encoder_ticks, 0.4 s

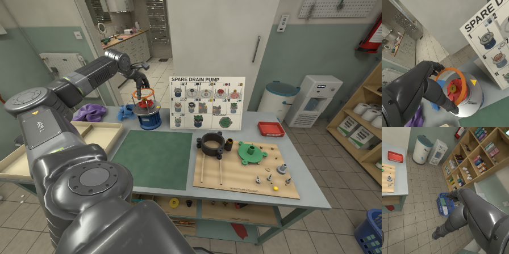R joints 6 125 29 106 116 -75 31, 375 -332 449, 0 0 -100, 100 0 0, 96, tips 15 -12 123, 21 106 124, 4 106 125, -13 107 122, -28 104 102. L joints 67 97 -58 74 79 -61 19, 367 737 217, 2 2 -100, -79 -62 -3, 96, tips 15 15 122, 21 -108 123, 4 -109 124, -12 -103 122, -28 -102 104. Torso joints 316. Base. Head 45 40. Camera 62 62 566, 53 54 -66, 71 -71 -2
2111,3471,2383,3256,3372,1200,2402,96,15,-12,123,21,106,124,4,106,125,-13,107,122,-28,104,102,2814,3151,1387,2896,2946,1349,2259,96,15,15,122,21,-108,123,4,-109,124,-12,-103,122,-28,-102,104,316,0,0,2048,2561,2503

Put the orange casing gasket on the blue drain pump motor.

2111,3472,2383,3255,3372,1200,2402,96,15,-12,123,21,106,124,4,106,125,-13,107,122,-28,104,102,2803,3150,1374,2894,2949,1361,2262,93,15,2,126,20,-102,125,4,-104,125,-12,-100,123,-28,-102,104,316,0,0,2048,2561,2503
